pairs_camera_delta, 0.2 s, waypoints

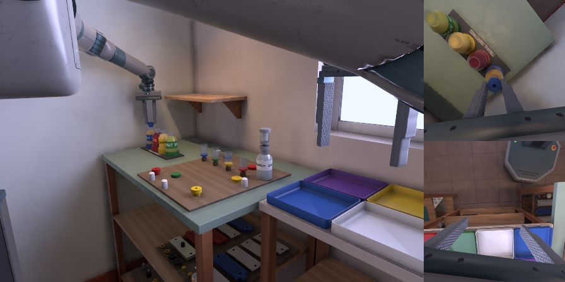R 245 11 456, 3 97 23, -43 -20 88, 128. L -334 -106 1463, 2 97 23, -100 3 -3, 33. Base. Camera 374, -3 -97 -23

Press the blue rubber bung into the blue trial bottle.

R: position x=+0 y=+0 z=+0 rotation rx=+0.1 ry=+0.0 rz=+0.0 | L: position x=+0 y=+5 z=+1 grip=-6 | base forward=+0 left=+0 turn_left=+0.0
